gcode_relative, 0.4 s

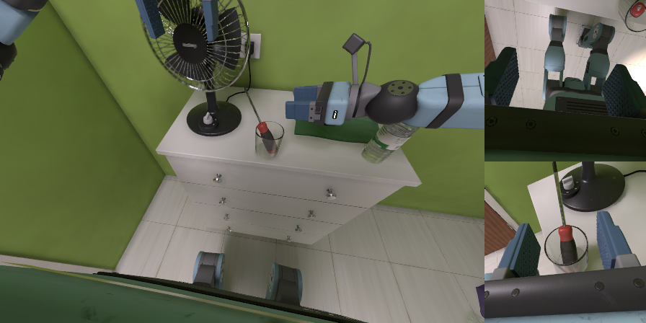R 499 -58 181, 29 92 -25, 95 -30 -3, 64. L 482 171 313, 0 0 -100, 0 -100 0, 94. Camera 142 12 392, 61 10 -79, 16 -99 0

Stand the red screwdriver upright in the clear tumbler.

T1 G91 G1 X2.0 Y-24.1 Z19.0 A0.0 B-0.1 C-0.8 S80.1
T2 G91 G1 X0.0 Y-0.3 Z0.0
